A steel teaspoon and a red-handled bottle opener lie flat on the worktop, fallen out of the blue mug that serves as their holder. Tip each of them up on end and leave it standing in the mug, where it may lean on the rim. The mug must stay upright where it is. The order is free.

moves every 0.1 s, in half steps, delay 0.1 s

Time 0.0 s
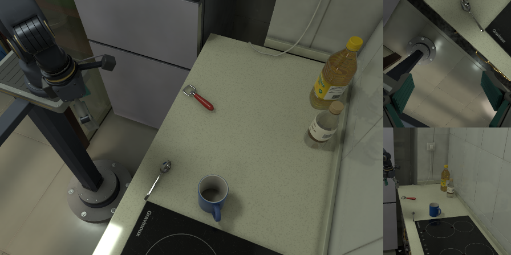C557 R440647356515599501536496407096e393551406

hold
R508514493503496495500
R522536483509488489500
R536556470515482483500
R548572456518478478469
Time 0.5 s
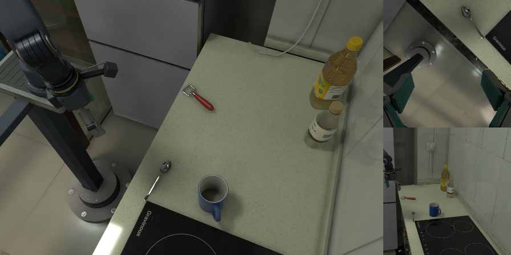C557 R444652354520598507541498409096e396550400

R556582447519476476500
R559588442520474474460
R560590445521474473460e572572348
R559592446521476473460e549588353
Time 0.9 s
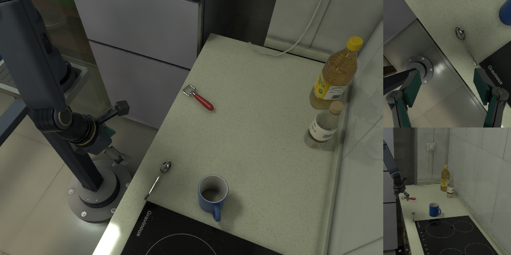C557 R456671343533591527558503419074e418556372

R552590454520476474467
R544588461517476475500
R533580471516480477500
R523570481514484480500
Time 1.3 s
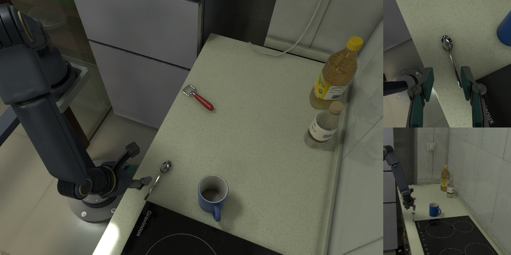C557 R466690333541578547572503431037e428578343

R514554487509488484500
R507540492507490488500
R504524498504494493500
R503510499
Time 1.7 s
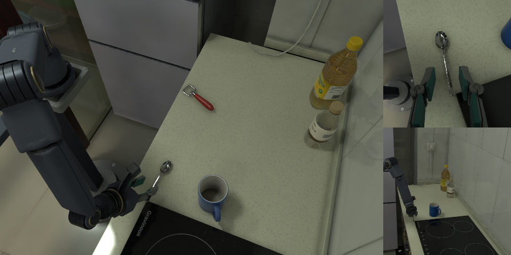C557 R469701331544569557579500438036e429595331

hold
hold
R500502500
R500514500
R503528499500502500500
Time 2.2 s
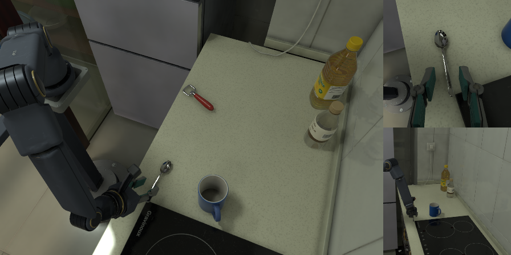C557 R469702331544569557579500439036e429596330

R503530499
R500526500500502500488
R500520500
R501514498500500500500
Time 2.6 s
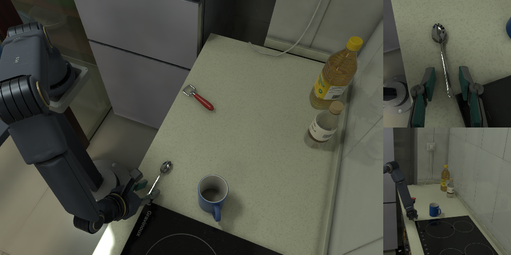C557 R470708331545569556578500438036e429601328

R500508500
hold
R499508502499500502490
R499508502499500502490
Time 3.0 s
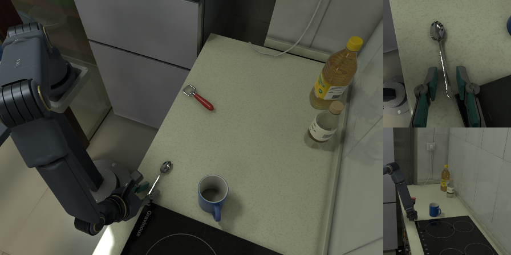C557 R470709331545569557578500438025e430602328

R499508502499500502490
R499508502499500502480
hold
hold
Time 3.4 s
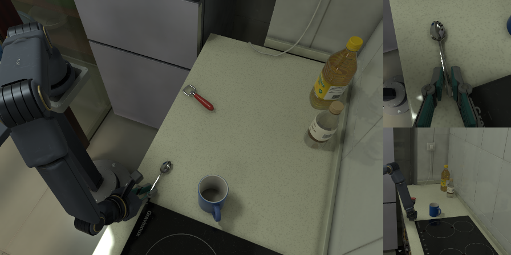C557 R470709331545569557578500438011e430602328

hold
hold
hold
R498506503
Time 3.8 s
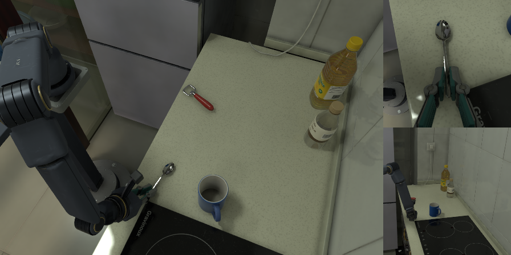C557 R470709331545569556578500438008e430602328

R498494503
R498478503
R500460500
R501450498
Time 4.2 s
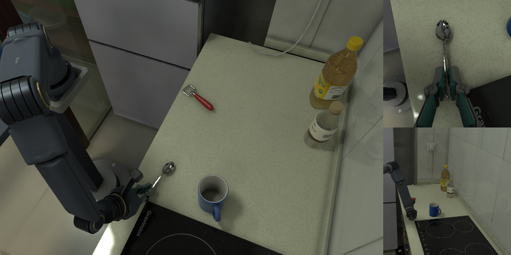C557 R470707331545570556578500438007e429600329

R500452500
R500462500
R500478500
R501492503
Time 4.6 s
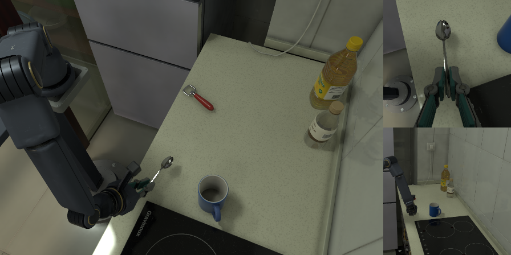C557 R470697331545570556578500438007e428592332

hold
hold
R508482498490498489500
R517462494476496477500
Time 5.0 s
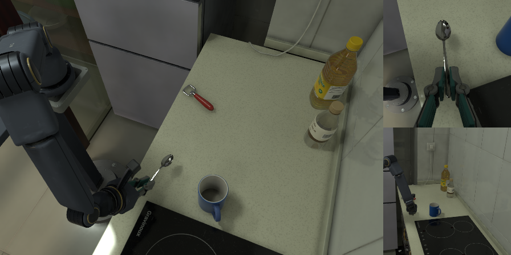C557 R470696331545570556578500438007e428591333

R528446491464496470500
R538436490454494468500
R547432490445492471500
R552434491442490473500
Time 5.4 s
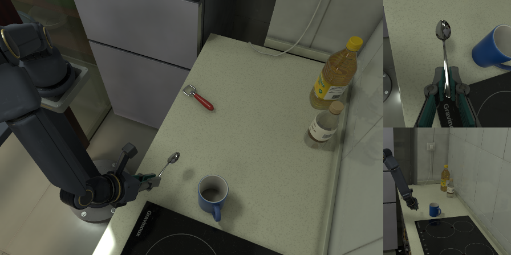C557 R476685329557572540577469445007e422580338

R555438488438490480500
R559440486435490488500
R559444486435488497500
R559450486436488502500
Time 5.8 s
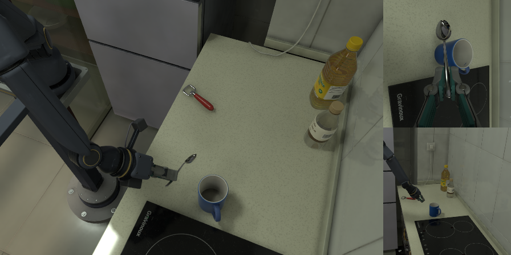C557 R488671327567574510573437474007e417568350

R556458487442490508500
R553466489448490514500e537484544
R551472488448488521500e564484565
R553474489448486530500e576490577
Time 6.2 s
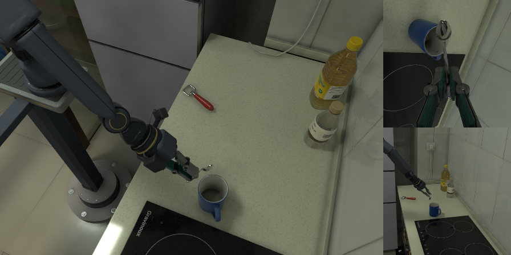C557 R500662324562576482578438509007e421563359

R553474489450486534500e563500555
R548478489456486537500e545512522
R538490490464488534500e537518501
R528496491472490532500
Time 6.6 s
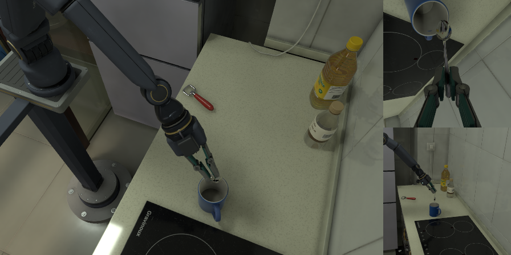C557 R511657322546579459588468536007e434563369

R520500493480492526500
R514502496487494518500
R507502500493496512500
R503500499497498505500
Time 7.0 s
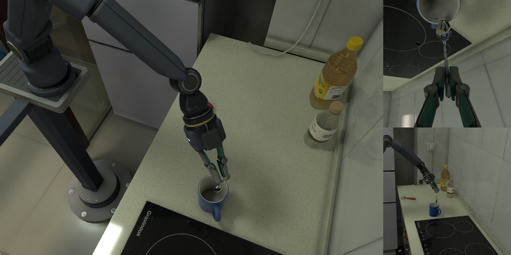C557 R516657321533579449589492545007e440567368

hold
hold
hold
R500520500
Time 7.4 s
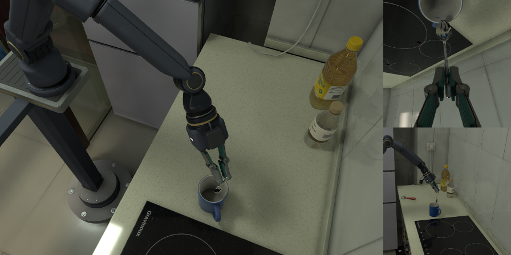C557 R516657321532579448589494546007e441568368

R500540500
R500548500
R500552500
R499552502
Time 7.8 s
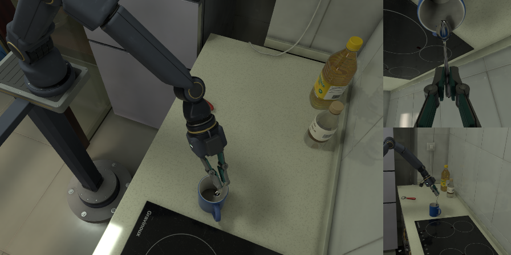C557 R517666321532579448589494546007e444570367

R499552502
R500550500
R500546500
R500536500
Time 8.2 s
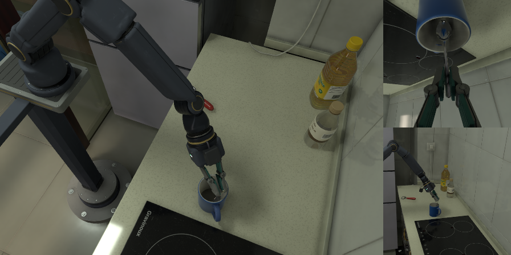C557 R517677321532579448589494546007e451575367

R500526500
R500520500
R500516500500500500517
hold
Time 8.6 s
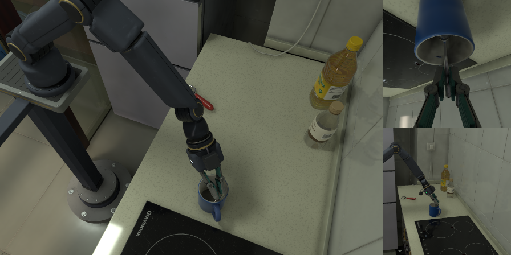C557 R516683321532579448589494546007e454579366

hold
hold
hold
hold
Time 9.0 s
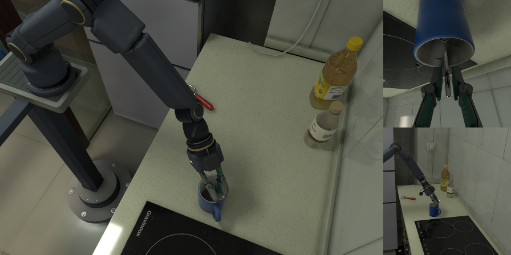C557 R517683321532579448589494546018e455580366

hold
hold
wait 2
R495480509
R491456516
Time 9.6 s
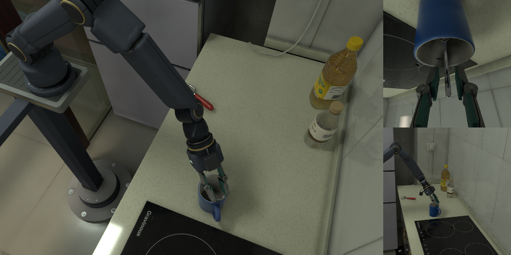C557 R516683321532579448589494546025e455580366

R488438521
R488432525501504498500
R488448541508520486500
R488470560514538471500
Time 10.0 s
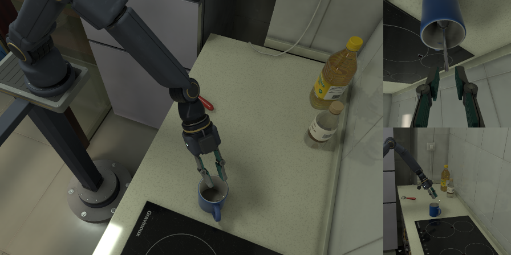C557 R514669326532579448590492543025e447571370

R488488576518548464500
R486498584519550463506
R483506592520550461500
R482512598522550462515
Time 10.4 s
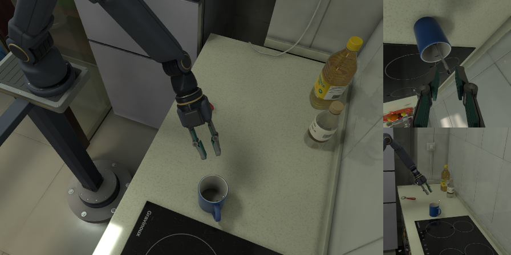C557 R511667344535577447593463507025e444565380

R485518602522550462500
R485522605523550460524
R484526607523548460500
R483528608525548461519
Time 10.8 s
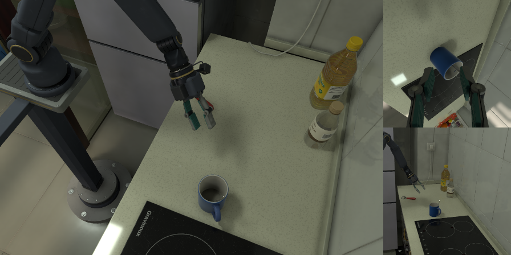C557 R507671366538576446573440467044e446564389

R483530606525548461500
R484532604525548461507
R486534600526548460500
R488536597526548460504
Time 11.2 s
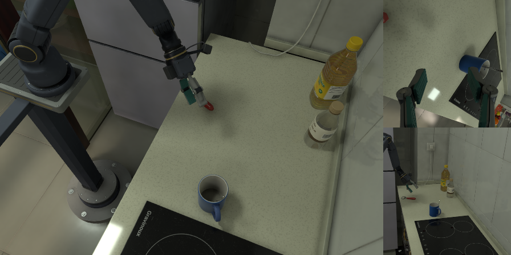C557 R503678390541574446536433435064e451568399

R488536592528546461500
R486536587528546461500
R487538578528546461500
R490540573528546461500
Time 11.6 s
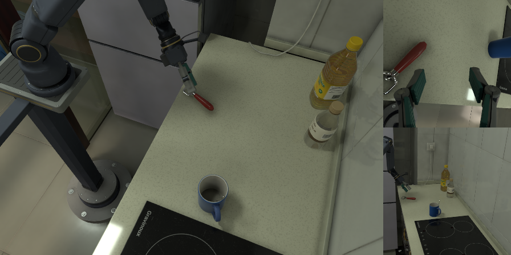C557 R500686410543572446490444418066e458576411

R492540565529546462500
R493538556529544462500
R494536543527540462500
R495532532525536466500
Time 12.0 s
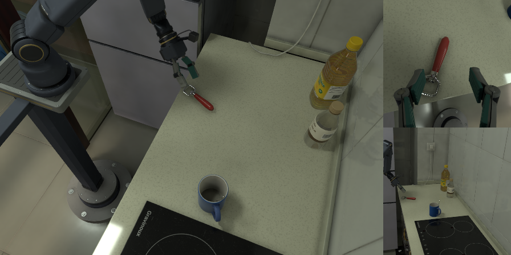C557 R498694423546570445449471419066e463586422

R498528520522530471500
R497522512518524478500
R498516508514518485500
R500510504509512489500
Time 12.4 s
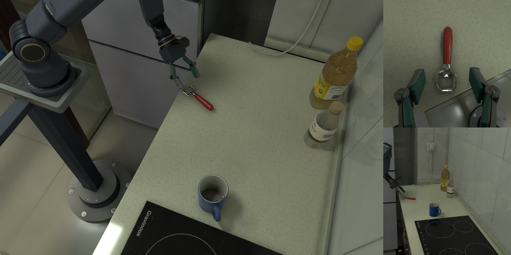C557 R497700427548569446429495430066e464592428

R502506501506506494500
hold
R500500500
hold
R500502500
R500516500500498500500
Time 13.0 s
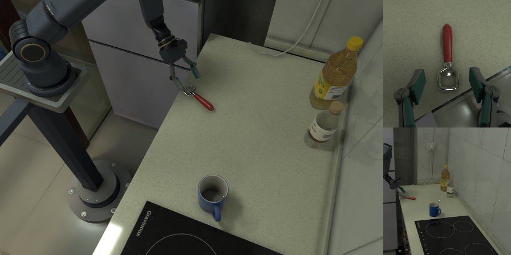C557 R497701428548569446426500433066e465593429

R501530498500496500500
R501532498500496500500
R501526498500498500488
R500520500
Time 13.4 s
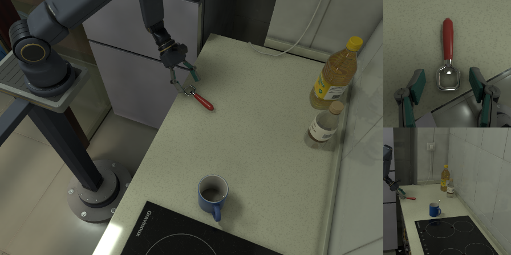C557 R498706427550569447427500432066e466597430

R499514502
R500508500
hold
R500500500
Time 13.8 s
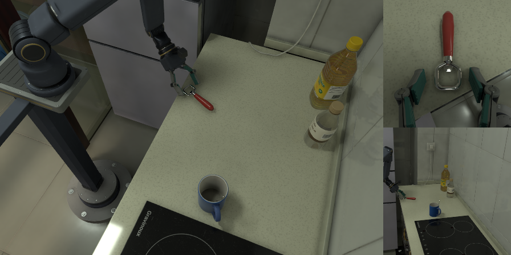C557 R497709427550569447427500431063e467600431

R500500500500500500460
R500502500500500500460
R500502500500500500460
R500502500500500500460
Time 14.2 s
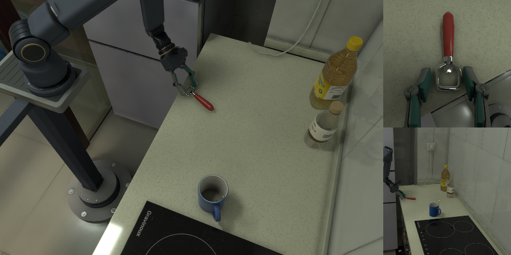C557 R498709427550569447427500431045e467600431

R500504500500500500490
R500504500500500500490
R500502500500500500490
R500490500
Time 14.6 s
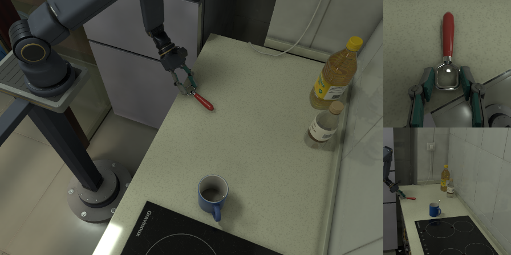C557 R498709427550568447427500431040e467600431

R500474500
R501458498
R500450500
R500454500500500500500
